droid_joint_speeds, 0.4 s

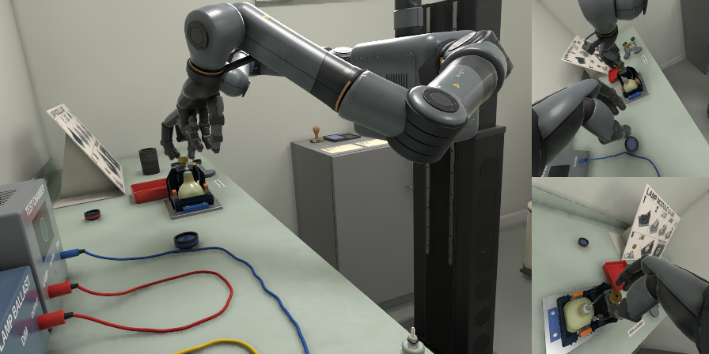R joints 86 70 -81 118 65 -98 118, 584 -222 130, 0 0 -100, 61 -80 0, 38, tips 17 20 124, 26 74 125, 6 74 125, -13 40 66. L joints 63 39 -30 97 88 -89 -20, 582 37 188, 0 0 -100, -17 99 0, 30, tips 17 -24 123, 26 -70 125, 6 -71 125, -13 -40 67. Torso joints 580. Base. Camera 794 788 322, -38 -89 -26, -90 42 -10

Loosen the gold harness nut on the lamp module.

[-0.03, -0.02, -0.01, 0.00, -0.02, 0.00, 0.06, 0.75, 0.000, 0.019, 0.000, -0.003, -0.022, 0.000, 0.000, -0.024, 0.000, 0.000, 0.000, 0.000, 0.00, 0.00, 0.00, 0.00, 0.00, 0.00, 0.00, 0.68, 0.000, 0.000, 0.000, 0.000, 0.000, 0.000, 0.000, 0.000, 0.000, 0.000, 0.000, 0.000, 0.000, 0.000, 0.000, 0.000]
